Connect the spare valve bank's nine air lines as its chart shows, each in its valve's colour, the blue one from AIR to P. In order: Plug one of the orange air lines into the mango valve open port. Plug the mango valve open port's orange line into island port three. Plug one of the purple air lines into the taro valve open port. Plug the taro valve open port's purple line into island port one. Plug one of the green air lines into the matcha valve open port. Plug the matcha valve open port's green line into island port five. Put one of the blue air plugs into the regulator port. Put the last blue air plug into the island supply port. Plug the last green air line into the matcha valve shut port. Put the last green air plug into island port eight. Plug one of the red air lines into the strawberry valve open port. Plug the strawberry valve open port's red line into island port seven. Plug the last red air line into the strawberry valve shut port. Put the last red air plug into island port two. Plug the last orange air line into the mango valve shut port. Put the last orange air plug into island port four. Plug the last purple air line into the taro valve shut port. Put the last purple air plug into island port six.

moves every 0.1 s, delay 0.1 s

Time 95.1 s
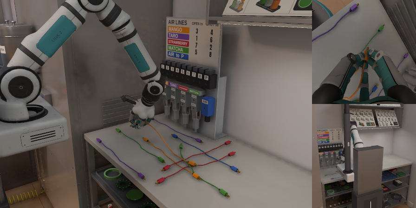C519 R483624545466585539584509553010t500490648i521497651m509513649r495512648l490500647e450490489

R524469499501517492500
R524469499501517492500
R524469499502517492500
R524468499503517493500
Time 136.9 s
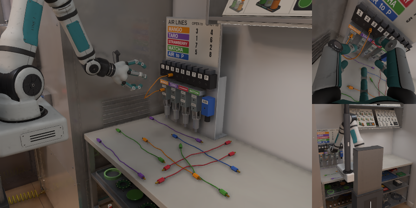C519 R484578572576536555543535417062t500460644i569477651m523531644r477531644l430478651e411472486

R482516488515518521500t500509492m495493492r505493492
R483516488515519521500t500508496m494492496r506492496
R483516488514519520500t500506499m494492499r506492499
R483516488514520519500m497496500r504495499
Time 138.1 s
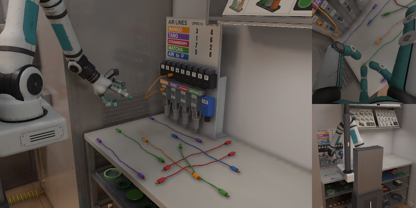C519 R462601558564574522431568474027t500477632i613463629m512516632r488517631l388463630e406472488

R485516489511525514500i502499498r499502502
R486515490510526514500i504499496
R486515490510527513500l497499497
R486515490510527512500m500501500
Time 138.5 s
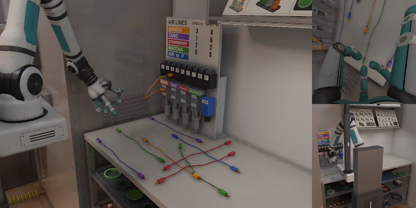C519 R455609553554583512416552515027t500478633i612463630m513517632r487517632l390464632e406472490

R486514490509527512500
R487513490509528511500
R488513492508528510500
R489512493508528510500
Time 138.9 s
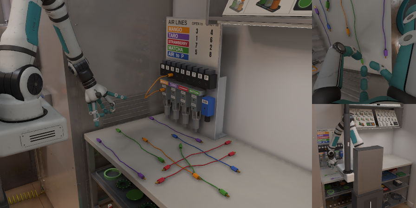C519 R449615549542590505424533557028t500478633i612464629m513518633r487518633l389464631e407473493

R490512494508529509500
R492511494507529508500
R493510496507529508500
R493509497507529508500
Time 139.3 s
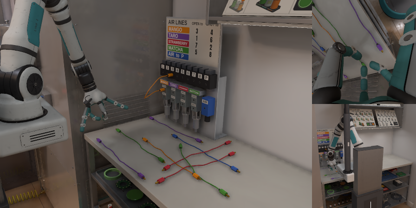C519 R444621547531595499453516587028t500478633i612463629m513518632r487518633l389464630e409475496

R494509498507530507500
R495508499506530507500
R496508500506529506500
R497507501506530506500
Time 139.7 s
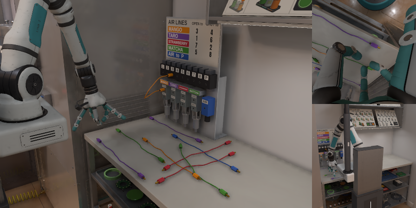C519 R441625547519598498496503600028t500478633i612463629m513518632r487518633l389464630e412477498

R497506501505530506500
R497506502504530506500
R498506503504530505500
R498506502503530505500
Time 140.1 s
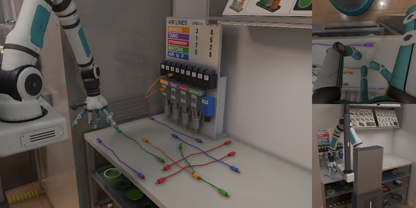C519 R439629548510600498541498591028t500478633i612463629m513518632r487518633l389464630e415478501

R498506501502527505500
R498505502502524504500
R499503501501519502500
R499502500501513502500
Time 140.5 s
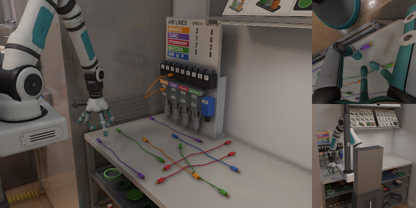C519 R438632549502600499575499566028t500478633i612463629m513518632r487518633l389464630e417480503

R499501499501507501500
hold
hold
hold
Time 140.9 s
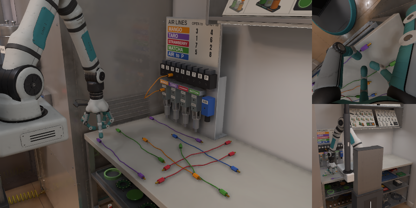C519 R438633550501600500583499556028t500478633i612463629m513518632r487518633l389464630e418481504

R500514499500499500500
R499529499
R499535500500499500500
R500532500500498500500
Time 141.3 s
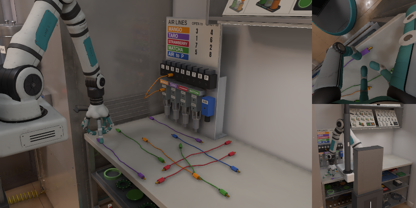C519 R438641550501600500583500556028t500478633i612463629m513518632r487518633l389464630e420485509

R500523498
R499512498501500500500
R499504499
hold
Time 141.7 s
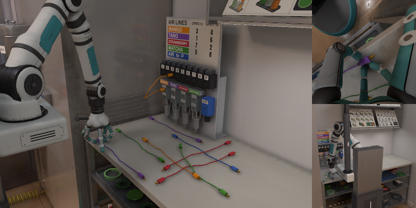C519 R438650550500600500582500557028t500478633i612463629m513518632r487518633l389464630e423492517

R500499499
hold
Rt500502500m499499500r501498500l499500499
Rt500505500m497496500r503496500
Rt500505500r503496500
Rt500505500m497496500r503496500l498499498
Rt500505500m497496500r503496500
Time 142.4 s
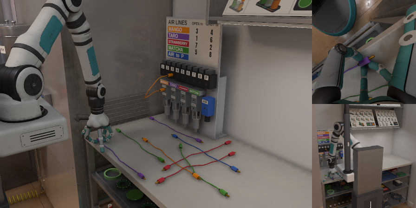C519 R438650550501600500582500557019t500483633i612463629m510514633r490514633l390464632e423492517

Rt500505500m497496500r503496500
Rt500504497m498497498r502497497
Rt500511490i496501504m494492492r506491491l501500501
Rt500518483i494502505m490486485r510486485l504501504
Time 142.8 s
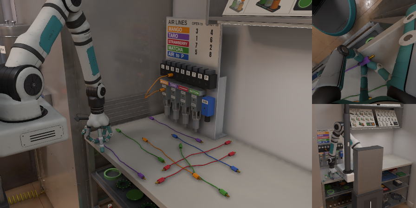C519 R438650550501600500582500557015t500485634i612463629m509513634r491513634l389464631e423492517

Rt500518483i494502505m491486486r509485486l507502506
R500499499t500517485i494502505m491485486r509484486l507503506
R500496499i494502505m491484486l506502505
R501492498500501500500i494502504l505502504
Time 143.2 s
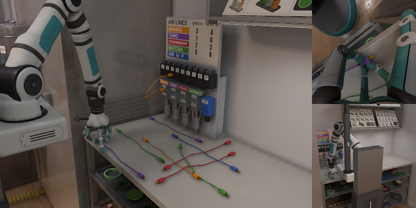C519 R438650550501600500582500557012t500487631i605466635m507512632r493512632l395466636e423492516

R504488491500506500500i494502504
R508487485500511500500i494502504
R510487482500513500500i493502504
R510488484500513500500i493502504m492484485r508483485l501500501
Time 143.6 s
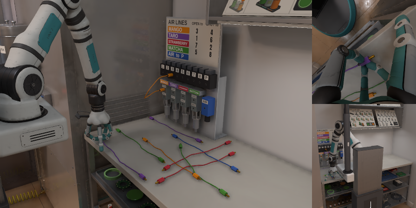C519 R439646547501600500587500550011t500487631i599468640m507512632r493512632l399467639e423488512

R506493490500508500500
R501497496i495502502
hold
R500499499
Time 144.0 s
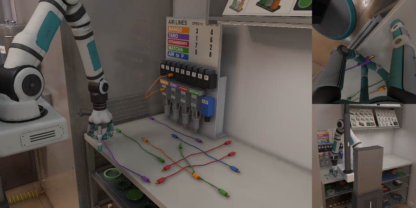C519 R442643543500600500592500539011t500487631i590471644m507512632r493512632l400468640e424486508

hold
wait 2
Rt500517486i494502502l505502503
Ri481506506l504501502
Ri481506506l518506509
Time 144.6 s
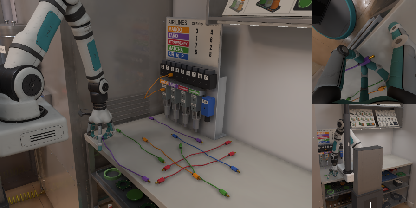C519 R442643543500600500592500539011t500487631i586472646m507512632r493512632l403468642e424486508

Ri481506505l518506509
Ri483505502m492484484l519506508
Ri487504501l519506506
Ri490503500l520506505
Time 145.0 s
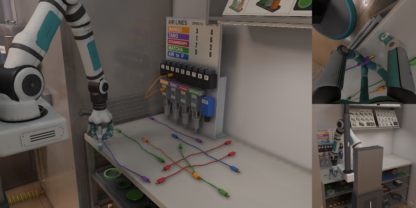C519 R442643543500600500592500539011t500487631i562480652m507512632r493512632l423475651e424486508

Ri492503499l520507503
Ri494502499l520507502
Ri494502498m492483484r508482484l520507500
hold
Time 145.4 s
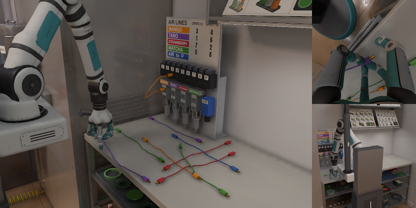C519 R442643543500600500592500539010t500491629i552483651m507513633r493513633l448483656e424486508

hold
Ri495502498r501496496l498499498
Ri495502497r495506499l519506496
Ri495502497r493507502l519506496
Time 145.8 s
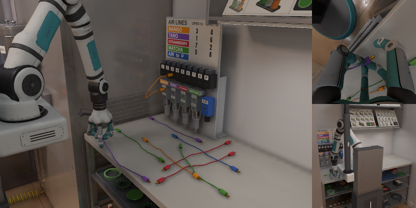C519 R442643543500600500592500539010t500492628i547485649m507513633r493514633l457486654e424486508

Rr488511508
Rt500511490r491508507l515505496
Rr497504505l514505496
Rr501501503l511504496
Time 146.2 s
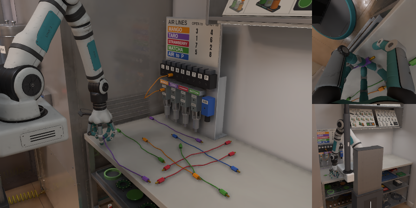C519 R442643543500600500592500539019t500493628i543486646m507514633r482524639l480493650e424486508

Rr502499501
hold
hold
Rr504493501l504501499
Rl505501498
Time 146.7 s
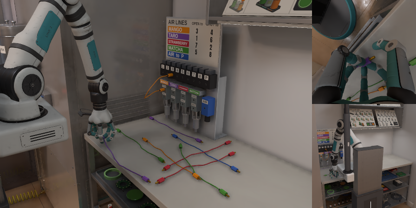C519 R442643543500600500592500539018t500493628i543486646m507514633r484523641l487496647e424486508

Rr504493501l507501497
Rr505493501l508502496
Rr505493500
Rr505494500l508502495
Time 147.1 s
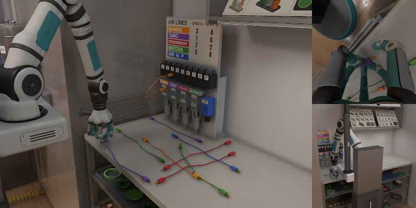C519 R442643543500600500592500539012t500493628i543486646m507514633r489515643l488496647e424486508

hold
hold
hold
Rt500495503m505506499r501498502l501500500
Rt500484513m510510507r502495501l501501500
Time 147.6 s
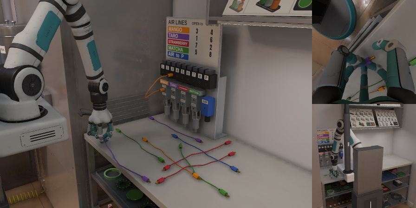C519 R442643543500600500592500539010t500493628i543486646m507514633r491513645l488496647e424486508

Rt500482514m512511508r502494500
Rt500485512r500497501l502501499
Rt500494507m500500504r499502501l500500499
Rt500499504m495494502r498503500
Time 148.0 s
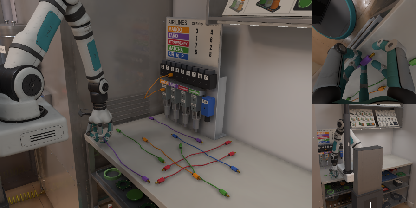C519 R442643543500600500592500539029t500475642i543486646m518524640r492510647l489496647e424486508

hold
Rm497495502r499502500
Rm499499503
Rm501501503
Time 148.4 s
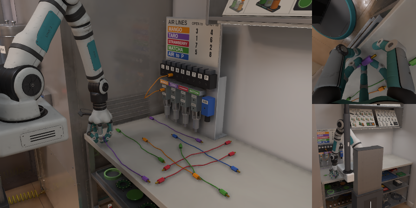C519 R442643543500600500592500539027t500474646i543486646m514519643r491512647l489496646e424486508

hold
hold
Rm500501501
R499499498501500501500
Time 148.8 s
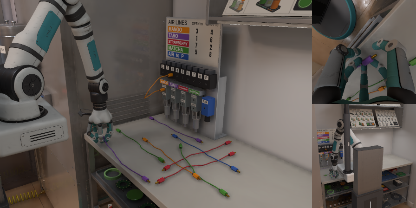C519 R442643543500600500592500539028t500474646i543486646m514520645r491513647l489496646e424486508

R499499498503500503500
R500499498506500505500
R501499498508500506500
R501499498508500507500
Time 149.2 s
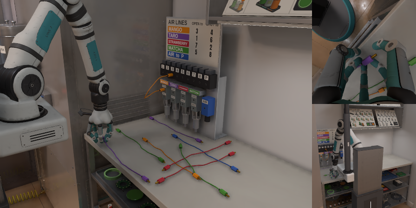C519 R442643543496600504592502539029t500474646i543486646m514521646r491513647l488496646e426485507

R501499498509500508500
R500499498510500509500
R500498498511500509500
R501499498512500509500
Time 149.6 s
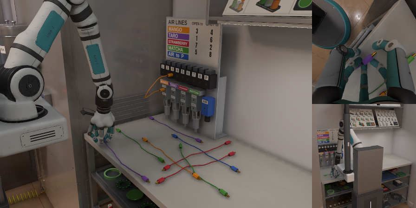C519 R442643542485597517591508540029t500474646i543486646m514521646r491513647l488496646e431486504

R502499498513500510500
R501499498513500511500
R501499498513500511500
R501500498512500510500
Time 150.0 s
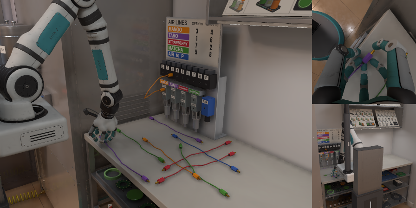C519 R442642543470589534590514541029t500474646i543486646m514521646r491513647l488496646e440489501

R501500498510500508500
R500499498508500507500
R500499498506500505500
R501499498504500503500
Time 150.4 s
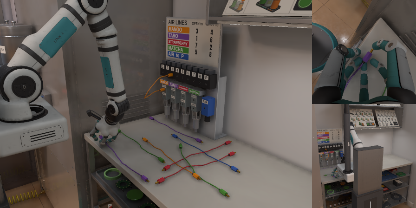C519 R442642543460578547588519544029t500474646i543486646m514521646r491513647l488496646e449494499

R500500499
hold
hold
hold
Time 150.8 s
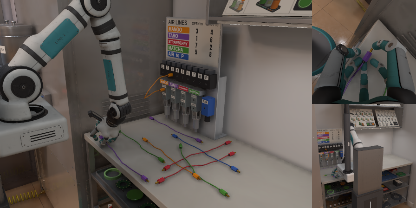C519 R442642543457576550587520544029t500474646i543486646m514521646r491513647l488496646e451495498

Rt500507501i490503501m496493501
Rt500512501i492502502
Ri492502502m495493500
Ri492502502m495493500
Ri492503501m495493500l500500501
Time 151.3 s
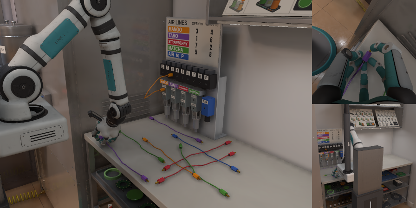C519 R442642543457576550587520544018t500484647i535488648m511515648r491513647l488496646e451495498

Ri492503501m495493499l501501501
Ri492503501m495494499
Rt500500499i492503500m494493497l504503498
Ri490503499m494493497l506504496
